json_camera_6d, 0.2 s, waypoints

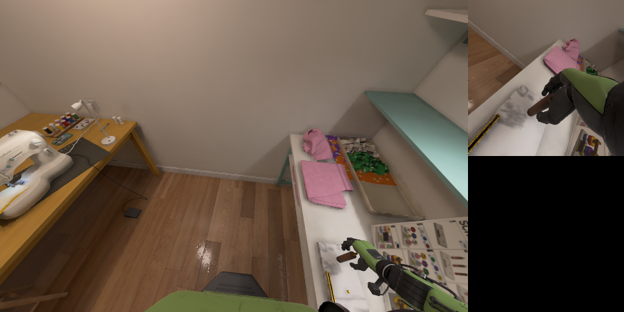R 453 391 609, 1 66 75, 3 -75 66, 38, tips 15 20 124, 24 74 126, 7 73 125, -10 40 66. Base. Head 5 48. Camera 1576, 0 -67 -74
{"arm": {"position": [0.453, 0.391, 0.609], "rotation": [-0.999, -0.017, 0.033, 0.034, -0.750, 0.660], "gripper": 0.038, "thumb": [0.015, 0.020, 0.124], "index": [0.024, 0.074, 0.126], "middle": [0.007, 0.073, 0.125], "ring": [-0.010, 0.040, 0.066]}, "base": [0.000, 0.000, 0.000], "head": [0.086, 0.837]}

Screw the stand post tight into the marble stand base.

{"arm": {"position": [0.453, 0.391, 0.609], "rotation": [-0.999, -0.017, 0.034, 0.035, -0.751, 0.660], "gripper": 0.019, "thumb": [0.015, 0.031, 0.124], "index": [0.024, 0.060, 0.125], "middle": [0.006, 0.062, 0.125], "ring": [-0.010, 0.040, 0.066]}, "base": [0.000, 0.000, 0.000], "head": [0.087, 0.840]}
